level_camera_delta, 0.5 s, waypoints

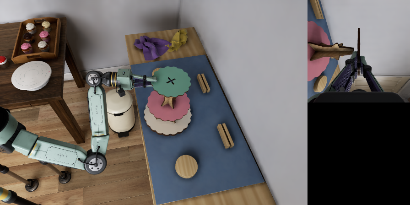R -1 709 599, 100 0 -4, 0 -100 0, 5. Base. Camera 999, 0 82 57, 100 0 0

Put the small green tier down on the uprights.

R500501505500500500495 B500500500
